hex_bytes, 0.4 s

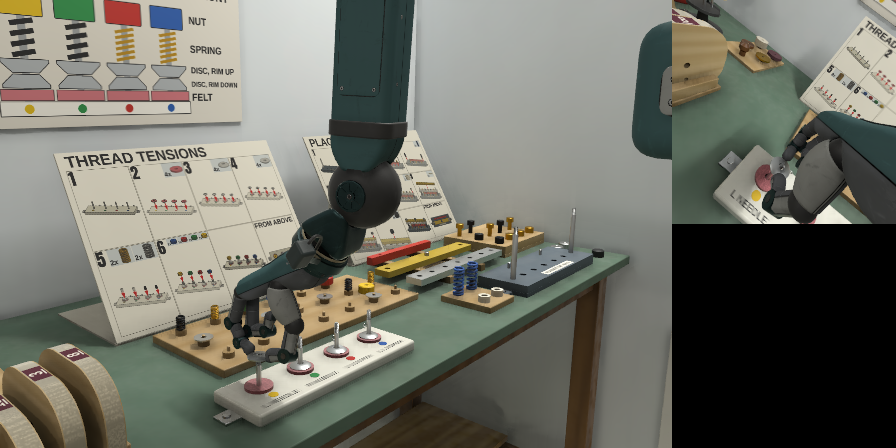R -89 293 645, -10 99 -12, -79 0 61, 12, tips 17 27 106, 18 63 108, 7 44 68. Camera 341, 0 20 98, 100 0 0

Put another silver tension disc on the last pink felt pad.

7F3806868800800800E50800800800800800800800800800
